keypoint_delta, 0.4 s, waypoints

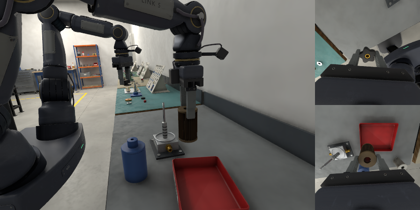R 73 148 441, -1 100 0, 11 0 -99, 53. L -169 114 847, 0 100 0, -40 0 -91, 44. Base. Camera 1205, -2 28 96, 100 6 0

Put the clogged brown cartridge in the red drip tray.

R517570454501501493499501505 L500500500504500509496500491 B500500500
